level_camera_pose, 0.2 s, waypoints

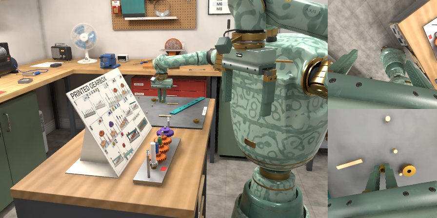R -21 467 1581, 0 100 0, -96 0 28, 13. L 173 195 622, 0 100 0, -47 0 88, 110. Base. Camera 490, -1 31 95, 100 3 0
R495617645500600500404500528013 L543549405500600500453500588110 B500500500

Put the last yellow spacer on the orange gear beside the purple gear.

R495614645500600500404500528000
